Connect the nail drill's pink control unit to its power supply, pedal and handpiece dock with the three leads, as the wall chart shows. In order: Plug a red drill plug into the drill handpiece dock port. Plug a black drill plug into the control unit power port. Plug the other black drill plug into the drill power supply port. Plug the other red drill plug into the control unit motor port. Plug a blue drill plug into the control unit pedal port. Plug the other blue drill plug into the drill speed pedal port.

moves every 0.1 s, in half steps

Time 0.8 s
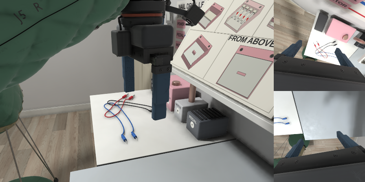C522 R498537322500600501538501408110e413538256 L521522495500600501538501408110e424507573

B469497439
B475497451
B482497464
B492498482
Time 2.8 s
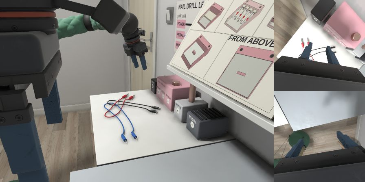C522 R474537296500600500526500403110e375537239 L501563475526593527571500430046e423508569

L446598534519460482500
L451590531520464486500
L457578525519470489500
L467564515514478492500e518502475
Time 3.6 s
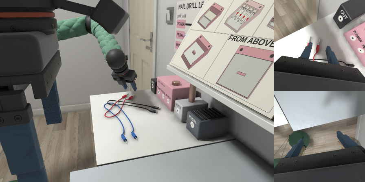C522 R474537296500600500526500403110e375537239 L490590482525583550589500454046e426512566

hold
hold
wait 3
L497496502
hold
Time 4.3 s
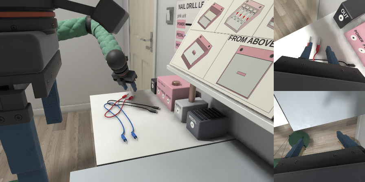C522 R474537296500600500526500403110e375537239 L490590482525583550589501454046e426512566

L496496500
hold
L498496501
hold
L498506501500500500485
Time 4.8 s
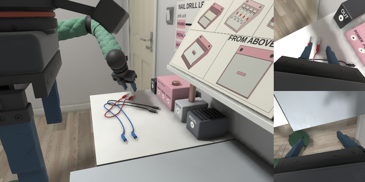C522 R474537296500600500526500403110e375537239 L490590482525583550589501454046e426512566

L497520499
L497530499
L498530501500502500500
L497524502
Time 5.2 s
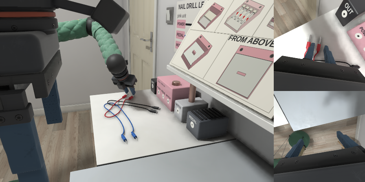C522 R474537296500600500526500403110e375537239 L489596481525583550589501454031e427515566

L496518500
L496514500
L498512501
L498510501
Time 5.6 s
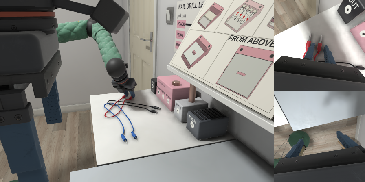C522 R474537296500600500526500403110e375537239 L489600481525583550588501453031e427518566

L498508501
L498506501
hold
hold
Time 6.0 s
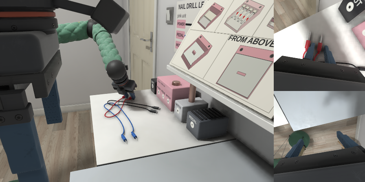C522 R474537296500600500526500403110e375537239 L489602481525583550588501453031e428519565

L498496501499500498469
hold
hold
hold
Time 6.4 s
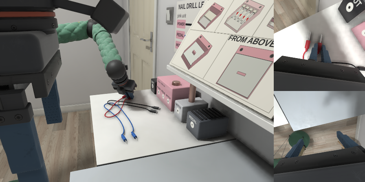C522 R474537296500600500526500403110e375537239 L489602481526583549588500453013e428519566

hold
hold
L498474501
L499452498
L505438485500506500500
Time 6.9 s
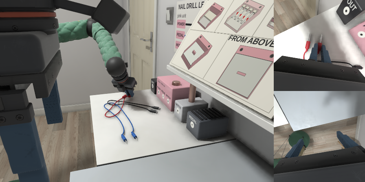C522 R474537296500600500526500403110e375537239 L490597481526583549588500453013e427516566

L516442465500516500500
L537458436500528500500
L554476410500536500500
L559488395500542500500
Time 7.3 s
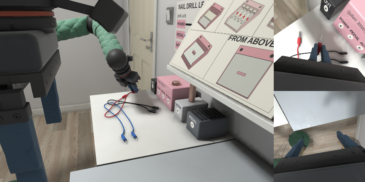C522 R474537296500600500526500403110e375537239 L497588468534583544578501437013e432511557

L558490394498544501500
L553492394497544499500
L551494393497544499500
L552494392497544499500
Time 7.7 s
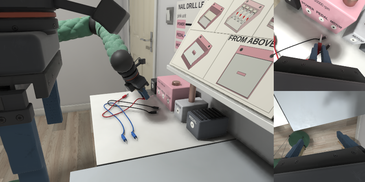C522 R474537296500600500526500403110e375537239 L510587445545584530554501416013e439511543

L557494392497544499500
L554502407499538498500
L549510429500530500500
L538522466500516500500
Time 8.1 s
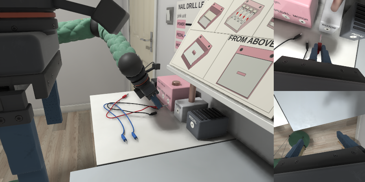C522 R474537296500600500526500403110e375537239 L522588425551584517529501404013e445514530

L528528493499506498500
L520520507
L516506507
L508498505
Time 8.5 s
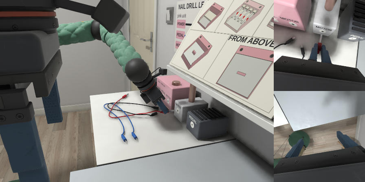C522 R474537296500600500526500403110e375537239 L528593425552584515527501404013e446517528

L501498502
hold
hold
hold
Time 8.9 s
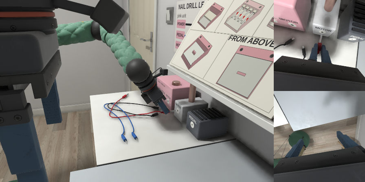C522 R474537296500600500526500403110e375537239 L528593425552584515527501404013e446517528

hold
hold
hold
L500496500
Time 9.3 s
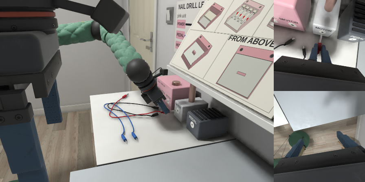C522 R474537296500600500526500403110e375537239 L528593425552584515527501404013e446517528

L503498501
L506498503
L509498504
L509498504
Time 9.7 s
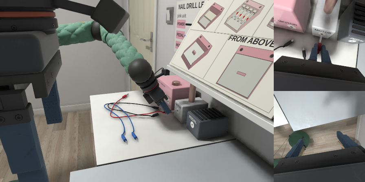C522 R474537296500600500526500403110e375537239 L530593425552584515527501404013e446518527

L508498505
L508496505
L509496504
L509496504
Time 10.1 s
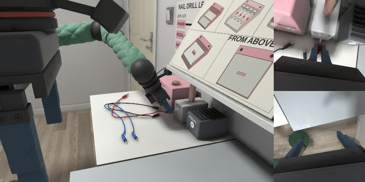C522 R474537296500600500526500403110e375537239 L532593426552584515527501404013e446518527

L508496505
L508496505
L509496504
L512496505
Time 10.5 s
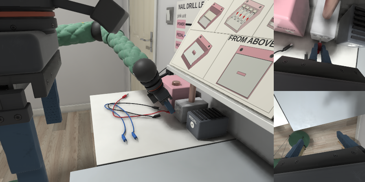C522 R474537296500600500526500403110e375537239 L534593426552584515527501404013e446519527

L512496505
L512496505
L515496505
L516496507
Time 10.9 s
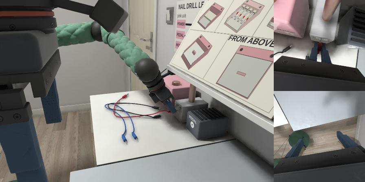C522 R473537296500600500526500403110e375537239 L536593427551585516527501404013e446519526

L498498501500500500500
L493496500499500498500
hold
hold
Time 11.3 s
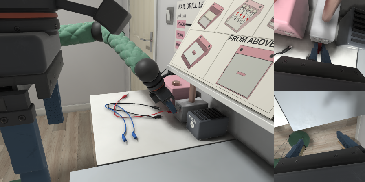C522 R474537296500600500526500403110e375537239 L536594427552584515527501404013e446519526

hold
hold
L486496496
L478496494499502498500
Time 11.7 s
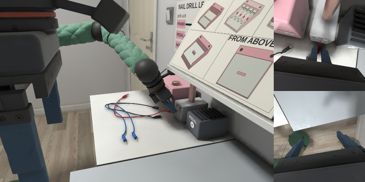C522 R474537296500600500526500403110e375537239 L535594427552584515527501404013e446519526

L471496494
L471494494
L474494495
L478496494
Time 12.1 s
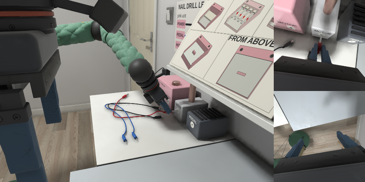C522 R473537296500600500526500403110e375537239 L530593425553584514526500404013e446518528

L479496496
L483496499
L489496502
hold
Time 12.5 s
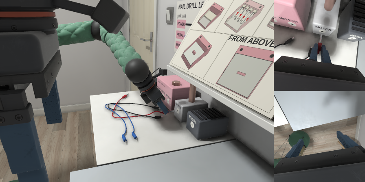C522 R474537296500600500526500403110e375537239 L527593425553584514526500404013e445518528

hold
hold
L500496500
L504496502
L508498505
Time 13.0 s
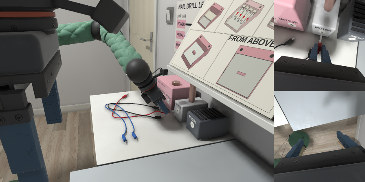C522 R474537296500600500526500403110e375537239 L528593425553584515526500404013e446518528

L510498506
L509496504
L509496504
L509496504
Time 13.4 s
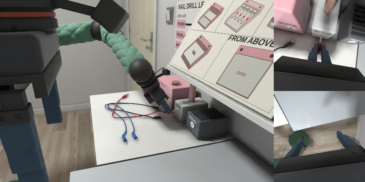C522 R474537296500600500526500403110e375537239 L531593426553584515526500404013e446518528

L509496504
L509496504500500500500
L509496504
L509494504
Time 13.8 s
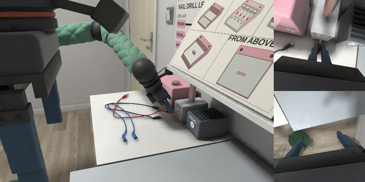C522 R474537296500600500526500403110e375537239 L533593426552584515526500404013e446518527

L509494504
L512496505
L513496506
L513496506
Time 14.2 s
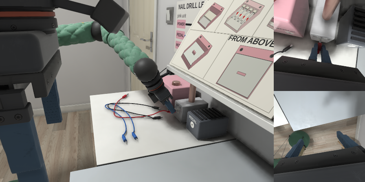C522 R474537296500600500526500403110e375537239 L535593427552584515526501404013e446519527

L515496505
L516496507
L498498501500500500500
L494496501499500498500
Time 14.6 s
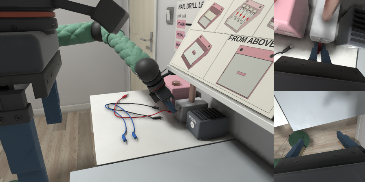C522 R474537296500600500526500403110e375537239 L536593427551585515527501404013e446519526

hold
hold
hold
hold
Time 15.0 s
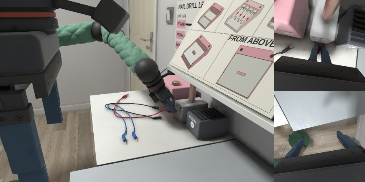C522 R474537296500600500526500403110e375537239 L536593427552584514526500403013e446519527

L496494500
L498494501
L499494503
L502496503501500497500
L505496504
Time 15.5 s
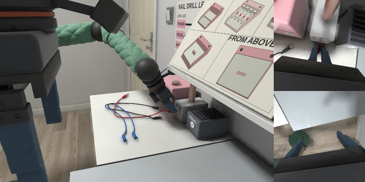C522 R474537296500600500526500403110e375537239 L536593427552584514526500404013e446519527

L506496503
L509496504
L512496505
L512496505
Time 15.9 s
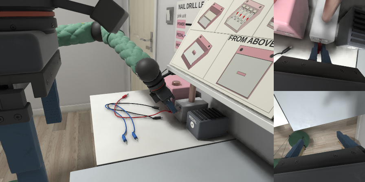C522 R474537296500600500526500403110e375537239 L536593427551585515527501404013e446519526

L512496505
L510496506
L509496504
hold
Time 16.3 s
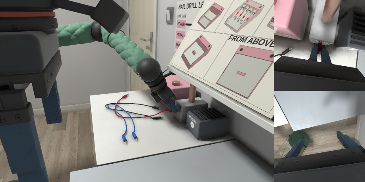C522 R474537296500600500526500403110e375537239 L538593427551584515527501404013e446519526

hold
L502496503
L499496503
hold
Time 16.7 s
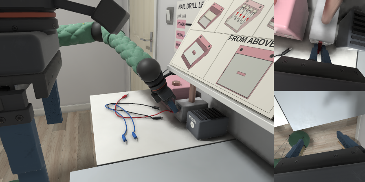C522 R474537296500600500526500403110e375537239 L538594427552584515527500404013e446519526

L498496501
hold
hold
L498496501500500500523
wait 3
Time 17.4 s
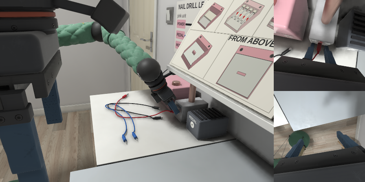C522 R474537296500600500526500403110e375537239 L538593427552584515527501404036e446519526

hold
hold
L491486501
L478468499
L461464486497508506500
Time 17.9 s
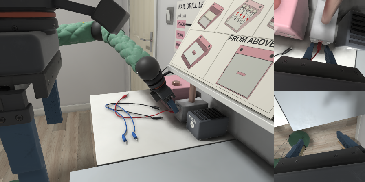C522 R474537296500600500526500403110e375537239 L536591427552584515527501404036e446517527

L442478469495520519500
L442502465496526525500
L451526468497524523500
L467540480499516517500
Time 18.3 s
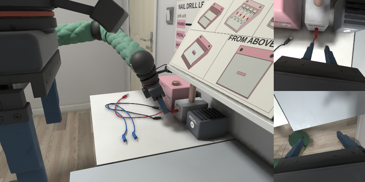C522 R474537296500600500526500403110e375537239 L525591420541591505511501401036e446518529

L483544491
L494534497499502503500
L497516499
L497504506
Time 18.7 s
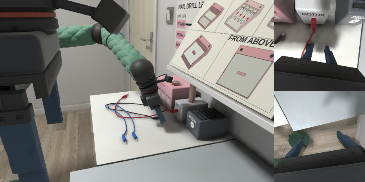C522 R474537296500600500526500403110e375537239 L523599419537593503507501400036e446523528

L493500516
L489498528
L486498536
L487498538
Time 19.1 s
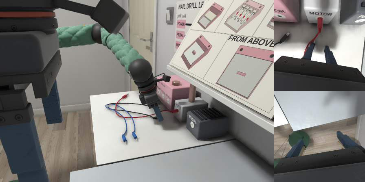C522 R474537296500600500526500403110e375537239 L522599424537593503508501400036e445523533

L488498530
L490496518
L495496508
hold
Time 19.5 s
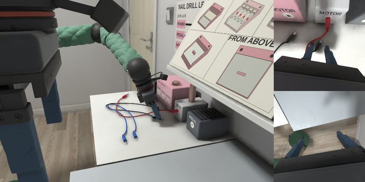C522 R474537296500600500526500403110e375537239 L520599428537593503507500400036e443523537

hold
L497498502
hold
hold
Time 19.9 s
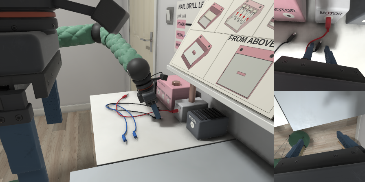C522 R474537296500600500526500403110e375537239 L520599428537593503507501400036e443523537

L497496502
hold
hold
L498498504500512500500
L499500505500526500493
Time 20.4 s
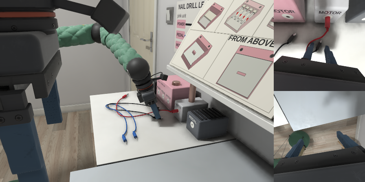C522 R474537296500600500526500403110e375537239 L520599428537593501501501400036e443523538

L499502505500530500500
L498502504499532498500
L498504501499528498500
L499504503500522500500
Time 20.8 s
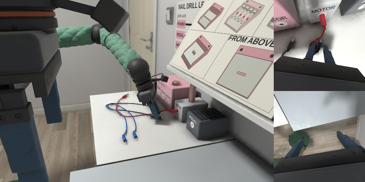C522 R474537296500600500526500403110e375537239 L520601429537593493480501402029e441525542

L498504501500512500500
L497504502
L497502502
hold
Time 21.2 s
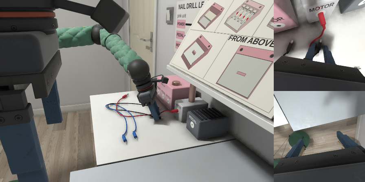C522 R474537296500600500526500403110e375537239 L520602429537593492476501403029e441526543

L498498501498500501472
hold
L497496502500500500500
hold
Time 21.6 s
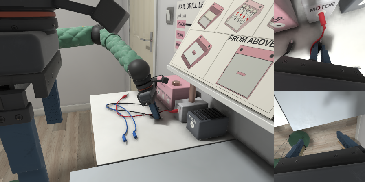C522 R474537296500600500526500403110e375537239 L520602429536593491476500403011e441526543

hold
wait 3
L499496498
hold
hold
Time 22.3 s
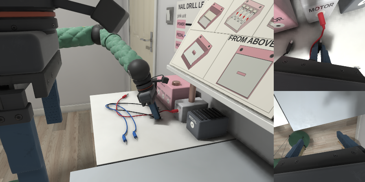C522 R474537296500600500526500403110e375537239 L520602429536593491476500403011e441526543

hold
L486486499
L474472495
L474454495
